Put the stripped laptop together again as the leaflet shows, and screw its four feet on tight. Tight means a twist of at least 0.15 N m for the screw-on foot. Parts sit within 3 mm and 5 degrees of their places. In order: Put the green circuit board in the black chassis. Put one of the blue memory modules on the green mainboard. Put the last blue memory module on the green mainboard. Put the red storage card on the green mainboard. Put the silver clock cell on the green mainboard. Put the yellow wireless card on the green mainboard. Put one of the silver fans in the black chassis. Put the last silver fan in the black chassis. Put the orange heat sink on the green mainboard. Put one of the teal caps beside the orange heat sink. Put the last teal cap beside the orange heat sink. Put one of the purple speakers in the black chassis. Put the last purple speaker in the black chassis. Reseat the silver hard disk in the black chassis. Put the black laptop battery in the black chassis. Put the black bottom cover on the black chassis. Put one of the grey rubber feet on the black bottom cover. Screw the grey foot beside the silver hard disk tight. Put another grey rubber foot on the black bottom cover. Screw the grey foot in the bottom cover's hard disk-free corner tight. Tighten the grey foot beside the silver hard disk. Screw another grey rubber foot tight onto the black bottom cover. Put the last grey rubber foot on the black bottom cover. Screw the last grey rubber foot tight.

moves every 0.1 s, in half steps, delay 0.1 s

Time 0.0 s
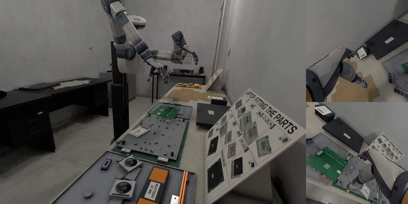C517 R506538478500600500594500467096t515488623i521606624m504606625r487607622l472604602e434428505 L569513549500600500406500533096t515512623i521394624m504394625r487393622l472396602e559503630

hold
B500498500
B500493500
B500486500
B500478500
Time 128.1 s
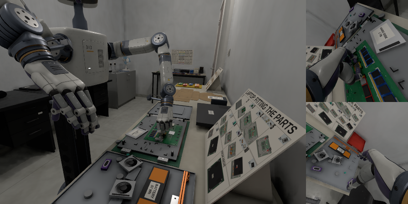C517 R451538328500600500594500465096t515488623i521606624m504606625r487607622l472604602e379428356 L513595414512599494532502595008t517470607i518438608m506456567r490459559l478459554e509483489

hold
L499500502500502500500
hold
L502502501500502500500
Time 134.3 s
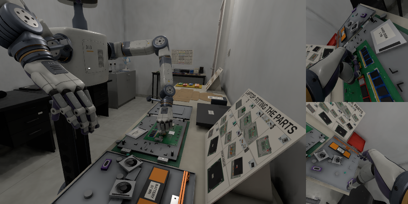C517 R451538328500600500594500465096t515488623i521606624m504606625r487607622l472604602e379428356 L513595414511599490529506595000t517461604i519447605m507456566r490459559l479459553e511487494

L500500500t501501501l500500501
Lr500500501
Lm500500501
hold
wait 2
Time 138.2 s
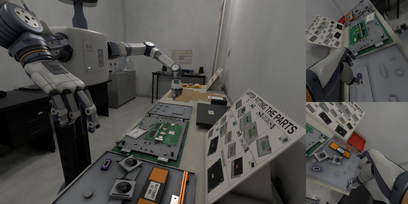C517 R451538328500600500594500465096t515488623i523605624m506606625r489541582l478542589e379428355 L536573497500600500508500600034t515487609i515420610m506456575r490460566l479461560e489488570

Rr501499488l500497475
Rr500500498l501500492
Rr500500498l501500498
R500500497r500500498l500500498
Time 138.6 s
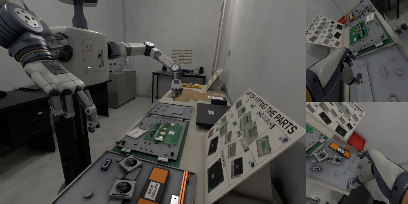C517 R451538328500600500594500465096t515488623i523606624m506606625r490540569l479539563e379428355 L536573497500600500508500600034t515487609i515420610m506456575r490460566l479461560e489488570

R500502494498500499500r500500498l500500498
R499502489495500496500r500500498l500500498
R499504483495500493500l500500498
R498506475494500492500 L500500500
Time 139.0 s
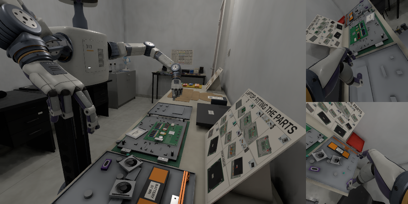C517 R451539326502600498594497465096t515488623i523606624m506606625r490540566l479539561e376430353 L536573497500600500508500600034t515487609i515420610m506456575r490460566l479461560e489488570

R496510468491500492500e455542473
R494516464490500494500
R496520465490498494500e449560462
R496528465488498495500e445572456
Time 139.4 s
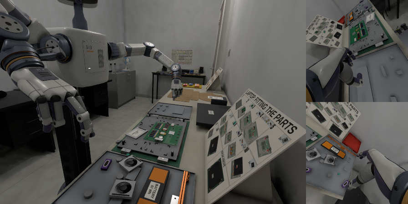C517 R451542318508599491593490466096t515488623i523606624m506606625r490540566l478539560e366440346 L536573497500600500508500600034t515487609i515420610m506456575r490460566l479461560e489489570

R496540471491498498500e448582453
R498550477493496502500e456592453
R505556491495490506500e463600453
R512564505497484510500e475610455
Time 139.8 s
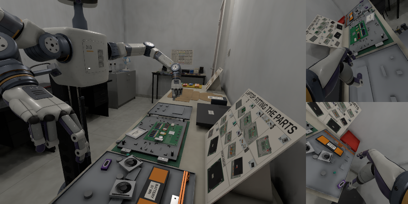C517 R450552313507599486595489470096t515488623i523606624m506606625r490540566l478539560e357459336 L536573497500600500508500600034t515487609i515420610m506456575r490460566l479461560e489489570

R518568516498480512500e485614459
R523568525501476514500e500610463
R531566537504470514500e514606468
R537562549506466515500e523602473
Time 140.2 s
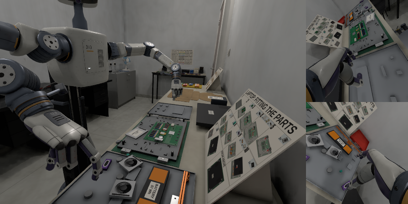C517 R455566319500599488599498487096t515488623i523606624m506606625r490540566l478539560e357482328 L536573497500600500508500600034t515487609i515420610m506456575r490460566l479461560e489489570

R542556562507460514500
R546546570508454509500
R549538575508450506500e547582485
R549528581509450505500
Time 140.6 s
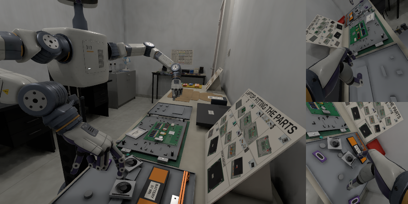C517 R464577333495600493598506519096t515488623i523606624m506606625r490540566l478539560e365502324 L536573497500600500508500600034t515487609i515420610m506456575r490460566l479461560e489489570

R549518581509448502500
R542512577508450499500e555550497
R539504572505456497500
R534500562505460497500
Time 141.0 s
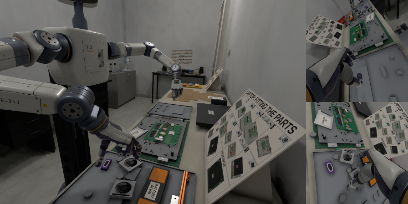C517 R474579350497600497585505553096t515488623i523606624m506606625r490540566l478539560e377514323 L536573497500600500508500600034t515487609i515420610m506456575r490460566l479461560e489489570

R527498555505466497500e541526501
R520496541504474495500
R514496530504480495500
R507498516
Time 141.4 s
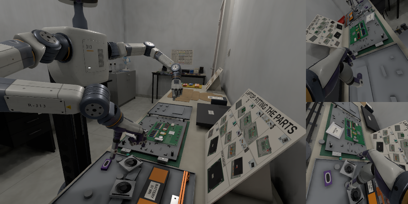C517 R478579360500600499572501570096t515488623i523606624m506606625r490540566l478539560e384518324 L536573497500600500508500600034t515487609i515420610m506456575r490460566l479461560e489489570

R502500507500496500500
R500500503500498500500
R500500500
hold
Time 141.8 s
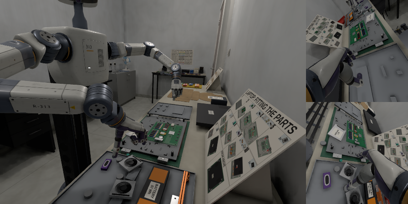C517 R479578361500600500570500571096t515488623i523606624m506606625r490540566l478539560e385519324 L536573497500600500508500600034t515487609i515420610m506456575r490460566l479461560e489489570

R500502500i500497501
R500510500t500506502i500494502m500497501l501500499
R501520498t500504501i500493501m500495500
R501532498t500505501m500490500
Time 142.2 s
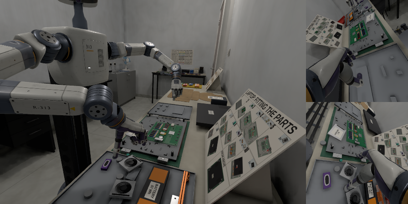C517 R479581361500600500570500571095t515492624i523600626m506603626r490540566l479539559e385520324 L536573497500600500508500600034t515487609i515420610m506456575r490460566l479461560e489489570

R501536498t500505500i501497499m500490499
R500530500t500505500i501497500m500496500
R500518500t500505500i500496500m500497500
R500508497t500502500i500499500
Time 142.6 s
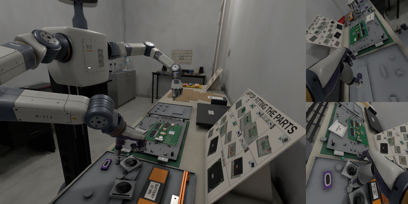C517 R479587361500600500570500571082t515498624i524595626m506595625r490540566l479539559e386522325 L536573497500600500508500600034t515487609i515420610m506456575r490460566l479461560e489489570

Rt500510501i500495500m500493500r500500499l500500499
R500500500t500505501i500498500m500498500r500501500l500501500
Rt500511501i500495501m500495500r500501498l500501498
Rt500496499i500502500m501503500r500500501l500500501
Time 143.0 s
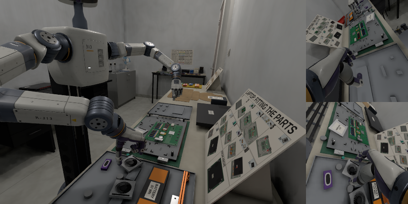C517 R479587360500600500570500571070t515505625i524591626m506590625r490541565l479540559e386522325 L536573497500600500508500600034t515487609i515420610m506456575r490460566l479461560e489489570

hold
hold
R500502500m500501500
R500508503500500497500
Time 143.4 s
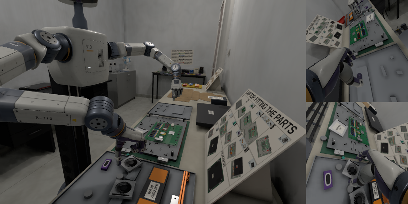C517 R479587361500600500570500571078t515500624i524593626m507593625r490540566l479539560e386522325 L536573497500600500508500600034t515487609i515420610m506456575r490460566l479461560e489489570

R499512504500500494500
R499512504498500493500
R500512503
R502512501
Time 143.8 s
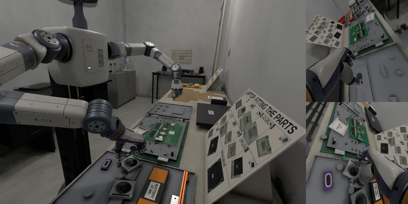C517 R479590361504600499570498571078t515500624i524593626m507593625r490540566l479539560e385523325 L536573497500600500508500600034t515487609i515420610m506456575r490460566l479461560e489489570

R502512501
R500512500
R500512500
R500510500
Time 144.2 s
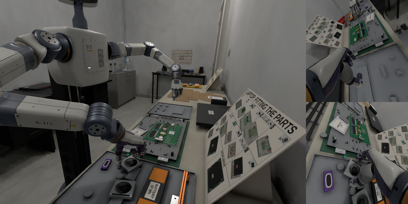C517 R479592361504600499570498571078t515500624i524593626m507593625r490540566l479539560e385524325 L536573497500600500508500600034t515487609i515420610m506456575r490460566l479461560e489489570

R500508500
R500506500
hold
hold
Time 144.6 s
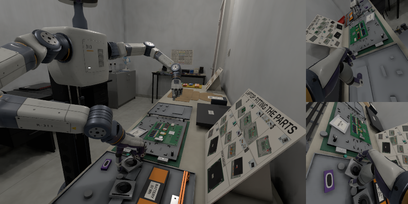C517 R479593361504600499570498571078t515500624i524593626m507593625r490540566l479539560e385524326 L536573497500600500508500600034t515487609i515420610m506456575r490460566l479461560e489489570

Rt500506500i500496500m500495500
hold
Rt500506500i500496500m500495500
Rt500505500i500496500m500495500
Rt500505500i500496500m500495500
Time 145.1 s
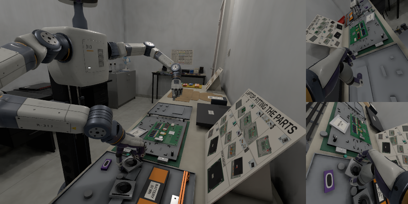C517 R479593361504600499570498571067t515506624i524589626m507588625r490540566l479539560e385524326 L536573497500600500508500600034t515487609i515420610m506456575r490460566l479461560e489489570

Rt500505500i500496500m500495500
Rt499500500i500496500m499500500
Ri500496500
Rt500505500i500499500m500498500
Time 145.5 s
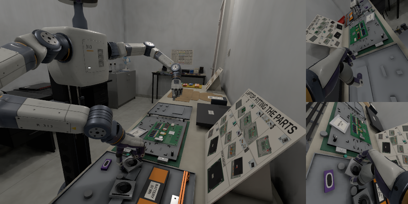C517 R479593361504600499570498571062t515508624i524585626m506585625r490540566l479539560e385524326 L536573497500600500508500600034t515487609i515420610m506456575r490460566l479461560e489489570

Rt501511500i500498500m500495499r500500498l500500498
Rt501516499i499496500m500493499r500500497l501500497
Rt501514499i499495500r500500497
Ri499493500m500492499r500500497l501501497
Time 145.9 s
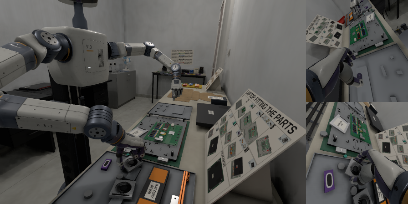C517 R479593361504600499570498571059t515510624i523585626m506585625r490540563l479539557e385524326 L536573497500600500508500600034t515487609i515420610m506456575r490460566l479461560e489489570

Rr500500497
Rr500500497l500500498
Rr500500497l500500498
hold
Rr500501497l500501498
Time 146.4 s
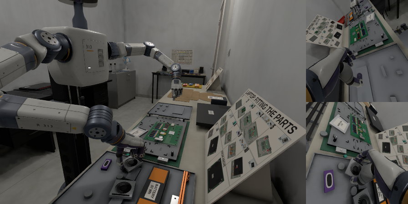C517 R479593361504600499570498571059t515510624i523585626m506585625r490540559l479540553e385524326 L536573497500600500508500600034t515487609i515420610m506456575r490460566l479461560e489489570

hold
hold
R500498500r500501499l500501499
R500494500
R501488498
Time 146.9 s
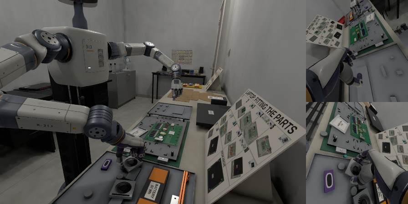C517 R479593361504600499570498571059t515510624i523585626m506585625r490541557l478541552e385524325 L536573497500600500508500600034t515487609i515420610m506456575r490460566l479461560e489489570

R500484500r499501499l500500499
R502474504500504500500
R505462507500510500500
R512458510500520500500
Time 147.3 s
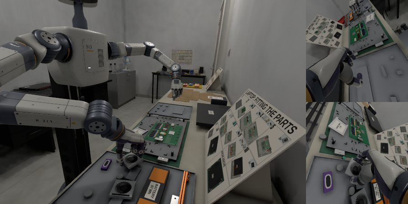C517 R480588362504600499573498569059t515510624i523585626m506585625r490542556l478541551e385522325 L536573497500600500508500600034t515487609i515420610m506456575r490460566l479461560e489489570

R521464515500526500500e508488494
R529480519502532501500
R534492521502534501500
R532500524502534501500
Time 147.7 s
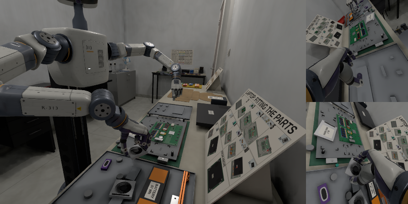C517 R485583366503600499586498551059t515510624i523585626m506585625r490542556l478541551e388522324 L536573497500600500508500600034t515487609i515420610m506456575r490460566l479461560e489489570

R529500525502536501500
R527500523502536501500
R529498525502536501500
R530498523500534500500
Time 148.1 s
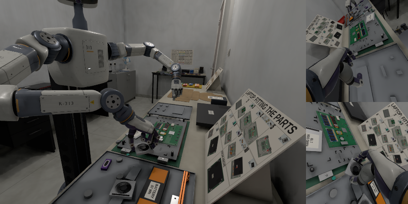C517 R491583371501600499596499527059t515510624i523585626m506585625r490542556l478541551e394528327 L536573497500600500508500600034t515487609i515420610m506456575r490460566l479461560e489489570

R530498520500534500500
R529500522502536501500
R527500523502536501500
R529500525500536500500
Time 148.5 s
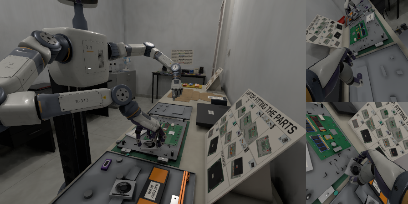C517 R497583375500600500600500502059t515510624i523585626m506585625r490542556l478541551e401535331 L536573497500600500508500600034t515487609i515420610m506456575r490460566l479461560e489489570

R529500525500534500500
R532504527502534501500
R535508527500534503500
R533520526499528502500
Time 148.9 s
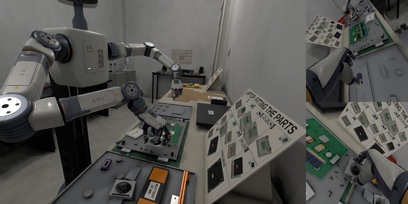C517 R504583381500600501597501476059t515510624i523585626m506585625r490542556l478541551e412543338 L536573497500600500508500600034t515487609i515420610m506456575r490460566l479461560e489489570

R530532523500522500500
R518538516500512500500
R508534506
R502520501e500500503
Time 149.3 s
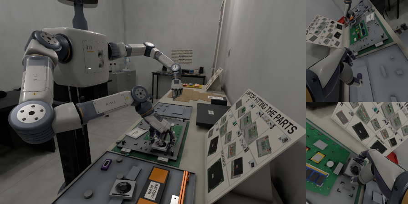C517 R508590384499600501594501467059t515510624i523585626m506585625r490542556l478541551e417548344 L536573497500600500508500600034t515487609i515420610m506456575r490460566l479461560e489489570

hold
hold
hold
hold
R498502499
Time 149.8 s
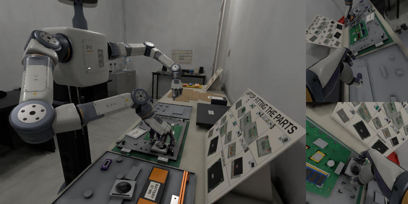C517 R508591384499600501594501467059t515510624i523585626m506585625r490542556l478541551e417547344 L536573497500600500508500600034t515487609i515420610m506456575r490460566l479461560e489489570

R498502496
R498502496
R501502498
R501504498i500494500r500501500
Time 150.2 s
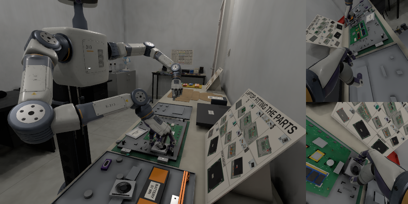C517 R508592383499600501594501467059t515510624i523585626m506585625r490542556l478541551e416547343 L536573497500600500508500600034t515487609i515420610m506456575r490460566l479461560e489489570

hold
R500502500
R500504500
R500504497
R500504497
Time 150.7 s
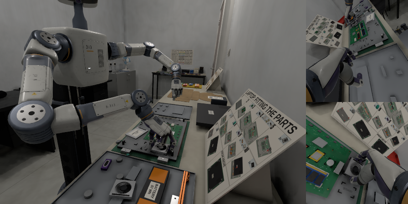C517 R508592384500600501594500467059t515510624i524584626m506584625r490543556l478541551e416547343 L536573497500600500508500600034t515487609i515420610m506456575r490460566l479461560e489489570

R500500500
hold
hold
hold
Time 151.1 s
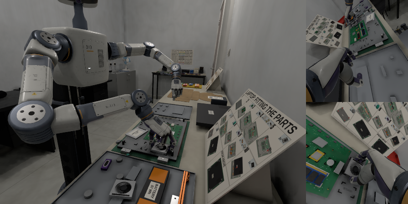C517 R508592383499600501594501467059t516510624i524584626m506584625r490543556l478541551e416548344 L536573497500600500508500600034t515487609i515420610m506456575r490460566l479461560e489489570

hold
hold
hold
R500500500500502500500
hold
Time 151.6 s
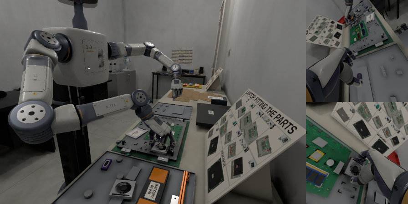C517 R508592383499600500594501466059t516510624i524584626m506584625r490543556l478541551e416548344 L536573497500600500508500600034t515487609i515420610m506456575r490460566l479461560e489489570

hold
hold
R498502499
R498504499
hold
